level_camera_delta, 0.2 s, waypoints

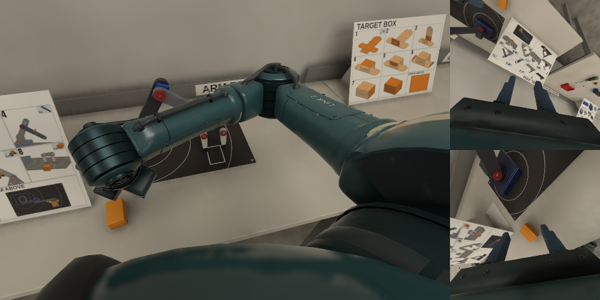R -208 368 247, -32 86 41, 88 43 -21, 64. L -445 55 91, -26 82 50, -81 10 -58, 39. Base. Head -32 48. Camera 520, 0 74 67, 100 0 0

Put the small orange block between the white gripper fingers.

R488511489506486490500 L500500500 B500500500 E501500
